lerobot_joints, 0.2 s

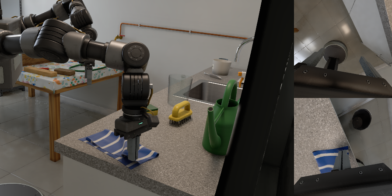R joints 112 51 -141 42 -74 31 -44, 525 -699 33, 4 -5 -100, -83 -56 0, 2. L joints 119 -10 -104 90 -71 28 -169, 452 -71 99, 0 0 -100, 0 -100 0, 110. Torso joints 682. Camera 324 -1377 437, 30 90 -30, 95 -29 9
{"right_j1.pos": 112.2, "right_j2.pos": 51.3, "right_j3.pos": -141.2, "right_j4.pos": 41.6, "right_j5.pos": -74.3, "right_j6.pos": 31.3, "right_j7.pos": -44.2, "right_grip.pos": 1, "left_j1.pos": 118.9, "left_j2.pos": -10.1, "left_j3.pos": -104.0, "left_j4.pos": 89.8, "left_j5.pos": -70.6, "left_j6.pos": 28.4, "left_j7.pos": -168.7, "left_grip.pos": 100, "t1.pos": 682.2}

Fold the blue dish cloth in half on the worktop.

{"right_j1.pos": 110.8, "right_j2.pos": 52.4, "right_j3.pos": -140.5, "right_j4.pos": 41.9, "right_j5.pos": -72.9, "right_j6.pos": 30.5, "right_j7.pos": -43.9, "right_grip.pos": 0, "left_j1.pos": 118.9, "left_j2.pos": -10.1, "left_j3.pos": -104.0, "left_j4.pos": 89.8, "left_j5.pos": -70.6, "left_j6.pos": 28.5, "left_j7.pos": -168.7, "left_grip.pos": 100, "t1.pos": 682.2}
